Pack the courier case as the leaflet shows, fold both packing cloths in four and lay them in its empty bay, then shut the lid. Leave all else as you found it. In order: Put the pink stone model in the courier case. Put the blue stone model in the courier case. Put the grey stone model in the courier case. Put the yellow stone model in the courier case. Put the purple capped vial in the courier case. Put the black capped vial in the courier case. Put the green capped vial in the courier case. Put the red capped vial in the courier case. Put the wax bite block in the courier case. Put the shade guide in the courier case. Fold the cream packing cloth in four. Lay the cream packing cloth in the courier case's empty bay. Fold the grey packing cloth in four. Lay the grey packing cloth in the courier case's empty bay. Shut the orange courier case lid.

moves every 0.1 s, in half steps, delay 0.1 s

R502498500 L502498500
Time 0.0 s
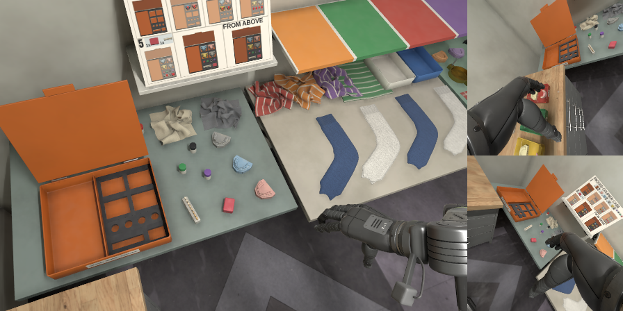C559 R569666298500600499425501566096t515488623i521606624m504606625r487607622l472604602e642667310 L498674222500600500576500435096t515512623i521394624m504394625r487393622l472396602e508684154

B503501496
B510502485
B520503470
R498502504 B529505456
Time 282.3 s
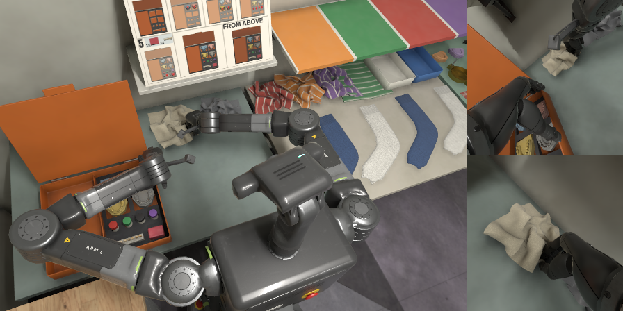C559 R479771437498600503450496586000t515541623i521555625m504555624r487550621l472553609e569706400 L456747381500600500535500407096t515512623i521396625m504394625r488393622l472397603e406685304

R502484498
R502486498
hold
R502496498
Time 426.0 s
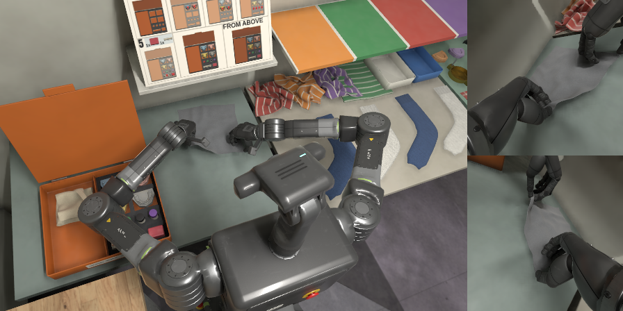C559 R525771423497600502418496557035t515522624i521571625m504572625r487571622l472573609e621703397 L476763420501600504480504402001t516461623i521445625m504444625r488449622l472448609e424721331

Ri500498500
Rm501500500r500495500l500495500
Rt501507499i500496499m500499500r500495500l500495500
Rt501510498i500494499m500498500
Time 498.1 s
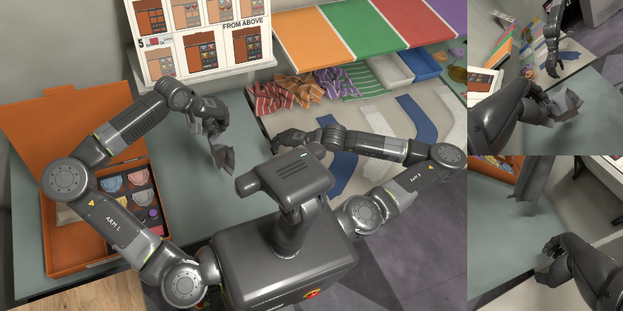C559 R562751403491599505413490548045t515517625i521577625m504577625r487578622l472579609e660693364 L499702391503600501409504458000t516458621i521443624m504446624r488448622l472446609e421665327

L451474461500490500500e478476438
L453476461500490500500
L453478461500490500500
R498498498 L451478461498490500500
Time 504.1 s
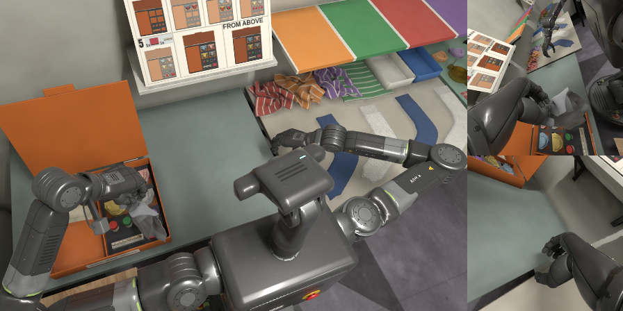C559 R562750403491599505413490548045t515517625i521577625m504577625r487578622l472579609e660693364 L451694331503600504426505432000t516458621i521443624m504446624r488448622l472446609e407691258

hold
hold
hold
hold
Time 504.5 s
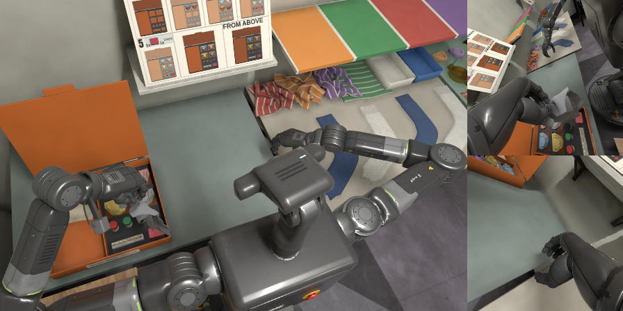C559 R562750403491599505413490548045t515517625i521577625m504577625r487578622l472579609e660693364 L452694331503600503426504432000t516458621i521443624m504446624r488448622l472446609e407691258

hold
hold
hold
hold
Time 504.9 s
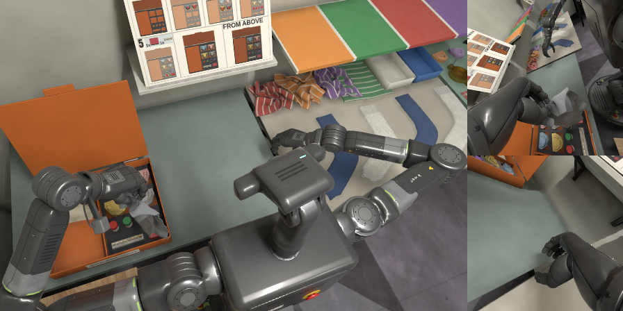C559 R562750403491599505413490548045t515517625i521577625m504577625r487578622l472579609e660693364 L452694331503600503426504432000t516458621i521443624m504446624r488448622l472446609e407690258

hold
hold
hold
hold
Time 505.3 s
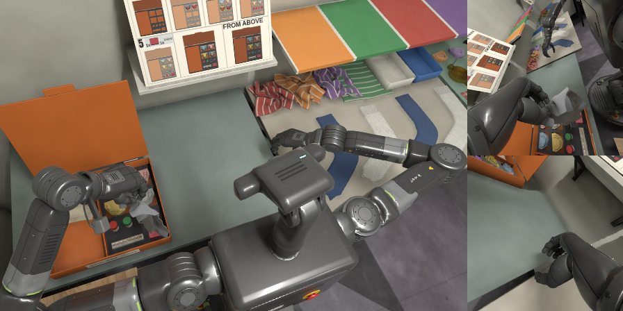C559 R562750403491599505413490548045t515517625i521577625m504577625r487578622l472579609e660693364 L452694331503600503426504432000t516458621i521443624m504446624r488448622l472446609e407690258

hold
hold
hold
hold
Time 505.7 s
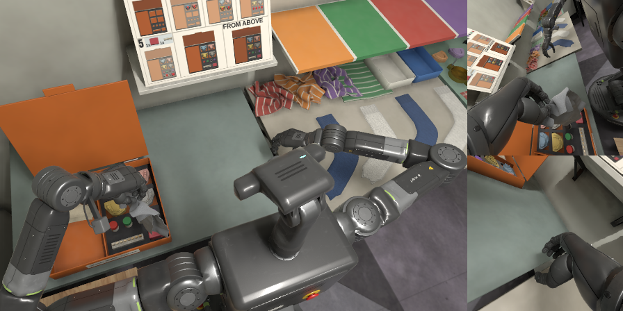C559 R562750403491599505413490548045t515517625i521577625m504577625r487578622l472579609e660693364 L452694331503600503426504432000t516458621i521443624m504446624r488448622l472446609e407690258

hold
hold
hold
hold
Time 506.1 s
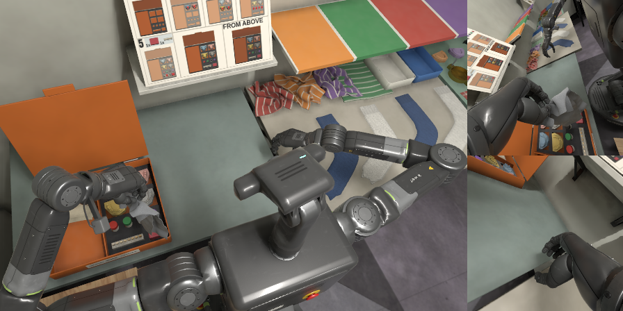C559 R562750403491599505413490548045t515517625i521577625m504577625r487578622l472579609e660693364 L452694331503600503426504432000t516458621i521443624m504446624r488448622l472446609e407690258

hold
hold
hold
hold
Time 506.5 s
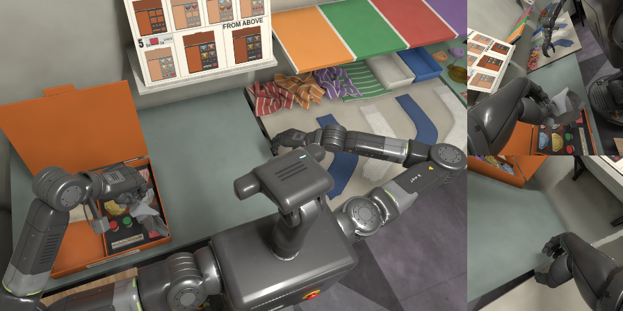C559 R562750403491599505413490548045t515517625i521577625m504577625r487578622l472579609e660693364 L452694331503600503426504432000t516458621i521443624m504446624r488448622l472446609e407690258

hold
hold
hold
hold
hold
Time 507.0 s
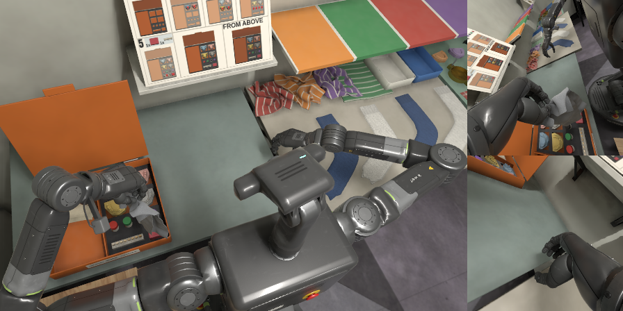C559 R562750403491599505413490548045t515517625i521577625m504577625r487578622l472579609e660693364 L452694331503600503426504432000t516458621i521443624m504446624r488448622l472446609e407690258

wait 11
Le500498502
Le500498502
Le500498502
Le500498500
Le487544543
Le483568569
L504498504e479588603
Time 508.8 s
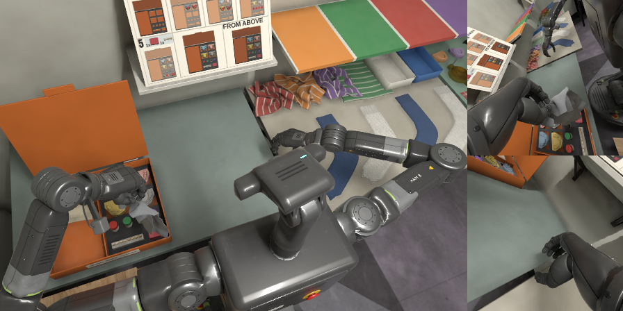C559 R562750403491599505413490548045t515517625i521577625m504577625r487578622l472579609e660693364 L451694331503600503427504431000t516458621i521443624m504446624r488448622l472446609e407691258

Le478594627
Le479576635
hold
hold
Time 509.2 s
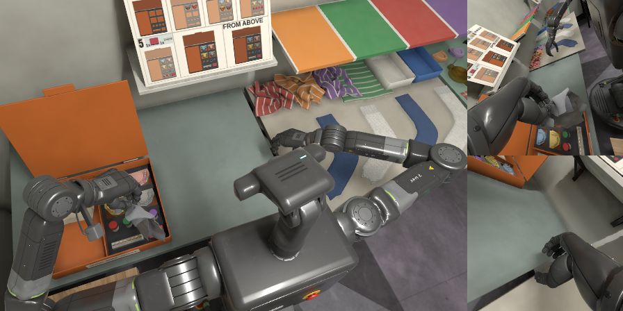C559 R562750403491599505413490548045t515517625i521577625m504577625r487578622l472579609e660693364 L449695329507600504430508429000t516458621i521443624m504446624r488448622l472446609e407701261

hold
hold
hold
hold
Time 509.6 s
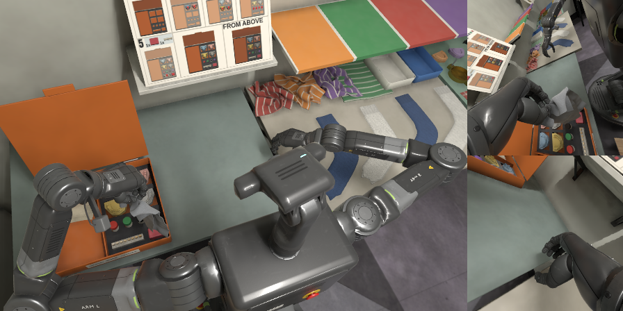C559 R562750403491599505413490548045t515517625i521577625m504577625r487578622l472579609e660693364 L452694332503600503426504432000t516458621i521443624m504446624r488448622l472446609e405705274

hold
hold
hold
hold
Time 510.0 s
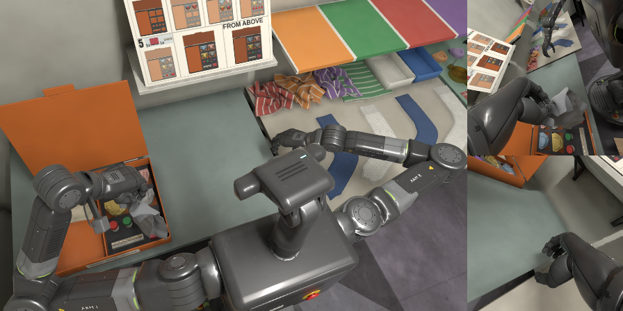C559 R562750403491599505413490548045t515517625i521577625m504577625r487578622l472579609e660693364 L452694331503600503426504432000t516458621i521443624m504446624r488448622l472446609e405705274

hold
hold
hold
hold
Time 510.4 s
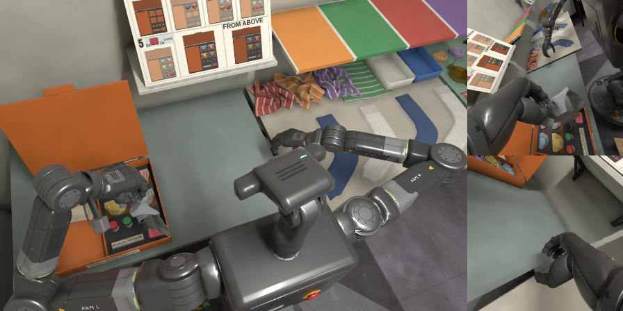C559 R562750403491599505413490548045t515517625i521577625m504577625r487578622l472579609e660693364 L452694332503600503426504432000t516458621i521443624m504446624r488448622l472446609e405705274

hold
hold
hold
hold
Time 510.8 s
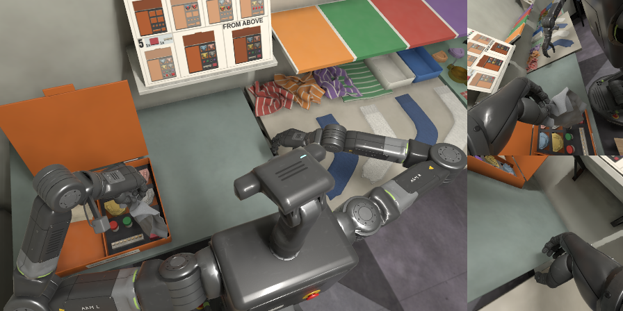C559 R562750403491599505413490548045t515517625i521577625m504577625r487578622l472579609e660693364 L452694332503600503426504432000t516458621i521443624m504446624r488448622l472446609e405705274

hold
hold
hold
hold
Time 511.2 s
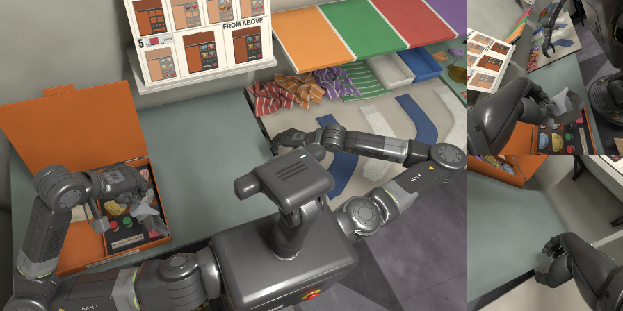C559 R562750403491599505413490548045t515517625i521577625m504577625r487578622l472579609e660693364 L452694332503600503426504432000t516458621i521443624m504446624r488448622l472446609e405705274

hold
hold
hold
hold
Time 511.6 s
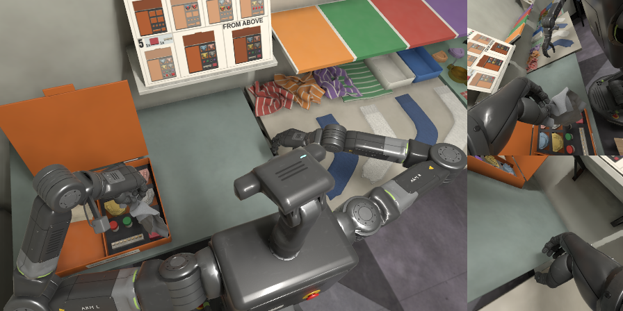C559 R562750403491599505413490548045t515517625i521577625m504577625r487578622l472579609e660693364 L452694332503600503426504432000t516458621i521443624m504446624r488448622l472446609e405705274

hold
hold
hold
hold
